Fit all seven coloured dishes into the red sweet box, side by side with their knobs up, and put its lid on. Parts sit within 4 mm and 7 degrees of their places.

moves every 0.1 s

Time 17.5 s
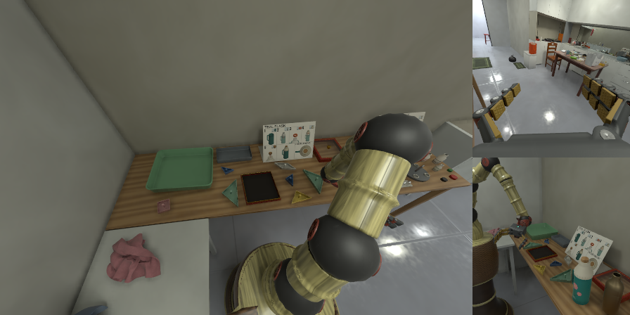C548 R661654319582520446449480416132e575550311

R499498499500500500460
R497505507501498500460
R493514520502495501460
R490523533503491502500
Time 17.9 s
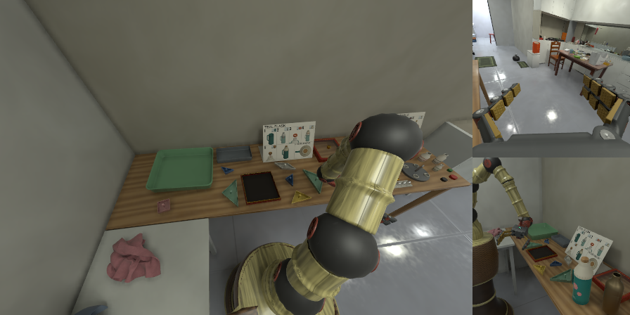C548 R659659326584522451454481413131e574552314

R488528541504488503500
R488530543505485504460
R488530542505484505460
R488530542505483505460
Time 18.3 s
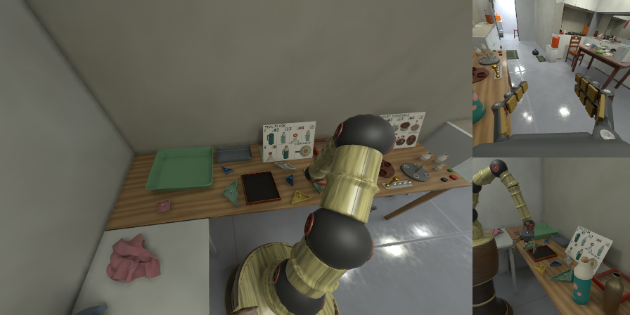C548 R654673345591529471474485405101e572558321

R488530544505482506460
R487531544505481507460
R487530544505481507460
R487530544504482507460
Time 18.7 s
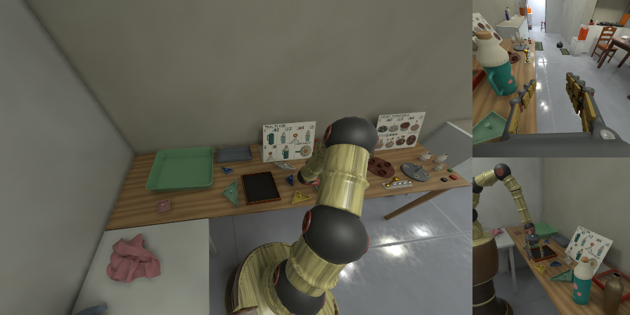C548 R649687365592538497501490401065e570563327

R487531544503482507460
R487531544503481508465
R487530544503482508500
R486529543502483507500
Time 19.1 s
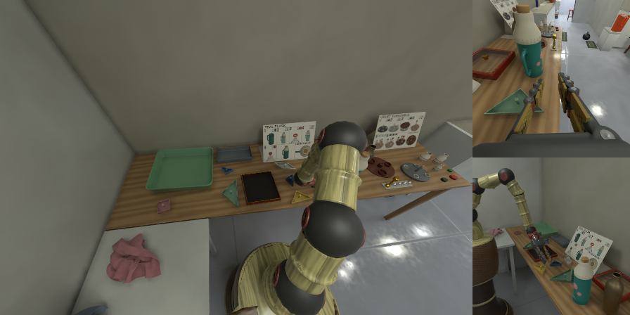C548 R644701384586547521527495404028e570570332

R486529544502483507500
R486530544502484507500
R487529542501485507500
R488525536500488505500
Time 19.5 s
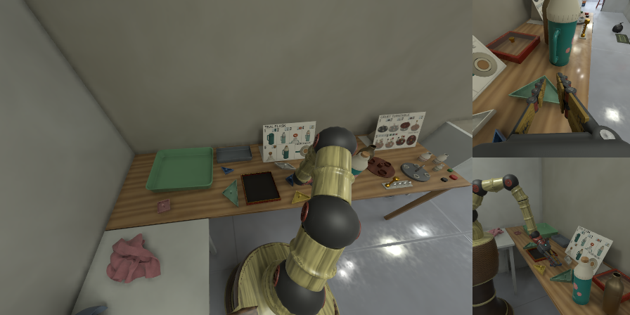C548 R638714403574554539547499412025e572579337

R491518528500492504500
R494513517501495502500
R497508506501497501500
R498505499
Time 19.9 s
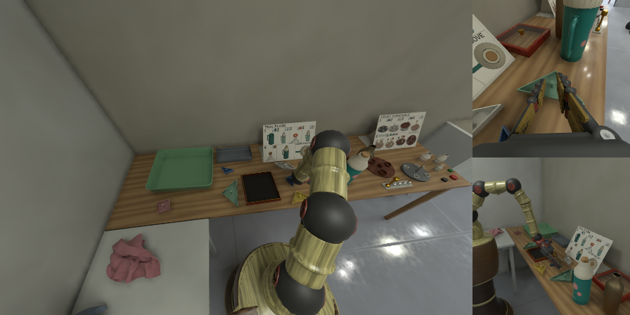C548 R636721409571556543552500415025e573585341

hold
hold
hold
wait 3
R499496498
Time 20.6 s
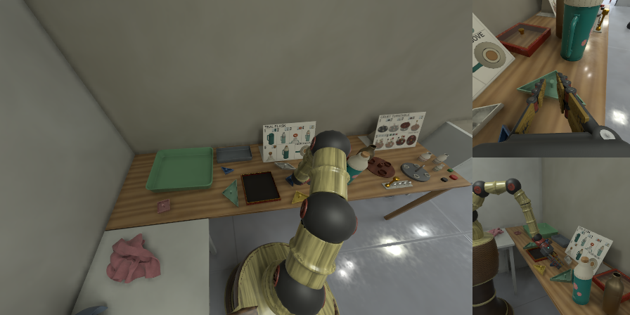C548 R636721409570556544553500415025e573585341

hold
hold
hold
R500498499
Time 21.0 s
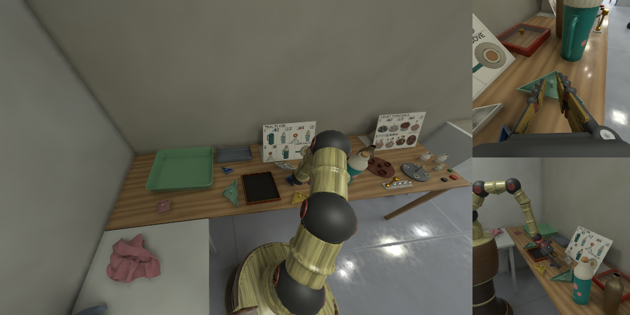C548 R636721409570556544553500415025e573585341

R501499500
R509507505500501500500
R519516511500502500500
R520524512500502500500
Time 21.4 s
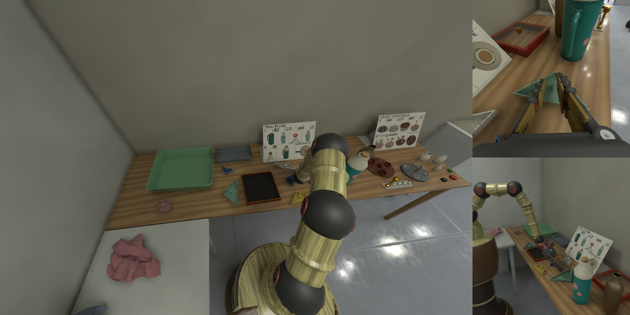C548 R642726413571556542551500414025e576590343

R515526509
R508521505
R504513501
R501505499
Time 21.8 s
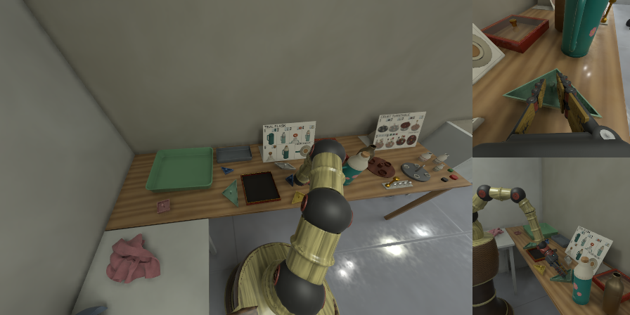C548 R645735415571556542550500414025e579600346

hold
R499498499
R499498499500500500475
hold
hold
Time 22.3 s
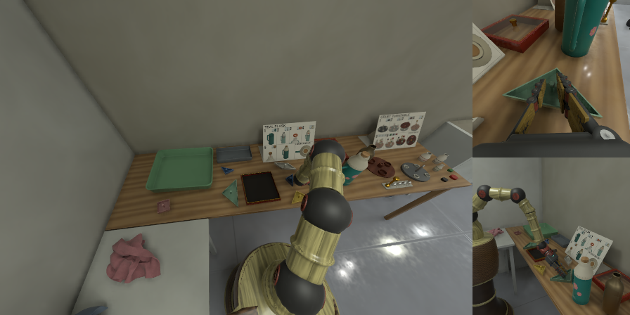C548 R645735415571556542551500414025e579600347

hold
hold
hold
hold
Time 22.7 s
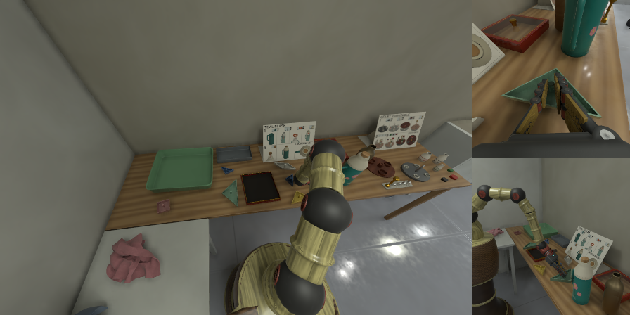C548 R645735415571556542551500414014e579600347

hold
hold
R499489499
R499478499
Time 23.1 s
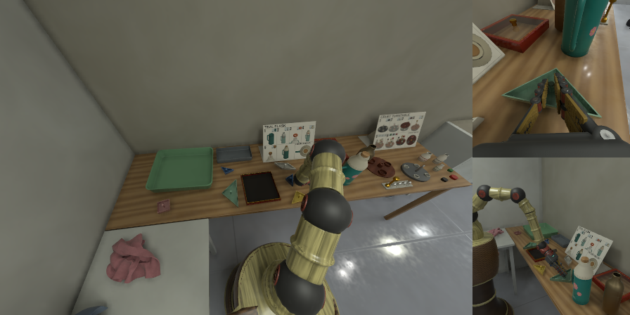C548 R645734415571556542551500414014e579599346

R500470499
R500472498
R500482499
R500492499
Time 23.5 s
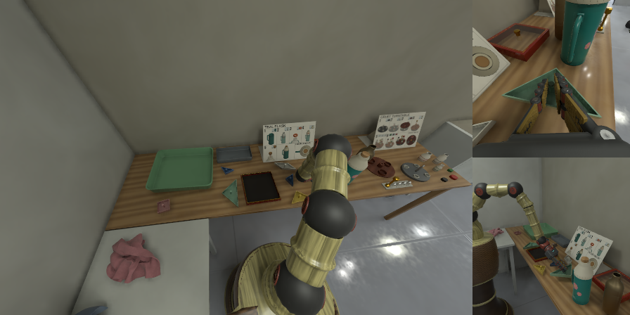C548 R645724415571556542551500414014e578591343

R499498499
hold
R498497499
R488489497
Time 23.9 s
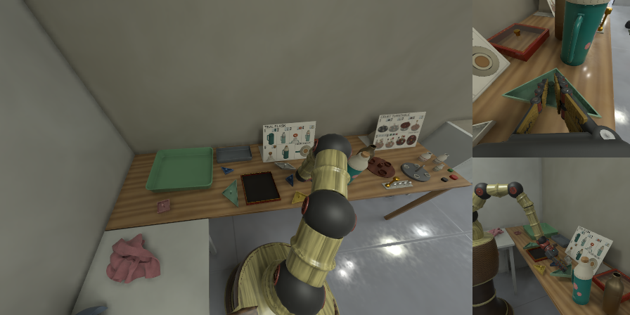C548 R645724415571556542551500414014e577591343

R475480495500501499500
R462477493500502499500
R454482492500502500500
R450489492500502500500
